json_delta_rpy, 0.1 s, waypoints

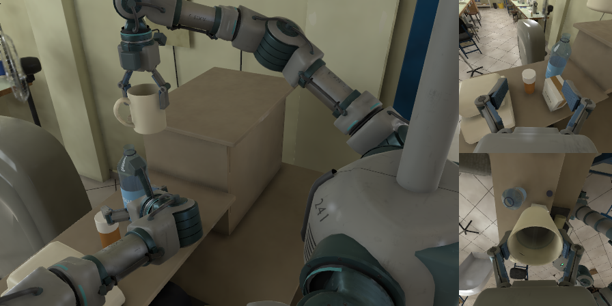R 559 -95 566, 0 -1 -100, -97 -22 0, 78. L 500 58 413, 88 -32 -35, -34 -94 0, 96. Base. Camera -1 489 901, 43 -74 -51, -87 -50 -1

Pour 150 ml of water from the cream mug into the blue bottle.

{"right": {"position": {"x": -1.2, "y": -0.3, "z": 1.8}, "rotation": {"roll": -0.1, "pitch": 0.0, "yaw": 0.8}, "grip": 0.71}, "left": {"position": {"x": -0.9, "y": -0.2, "z": 0.4}, "rotation": {"roll": 0.0, "pitch": -0.1, "yaw": 0.1}}, "base": {"forward": 0.3, "left": -0.3, "turn_left": 0.2}}
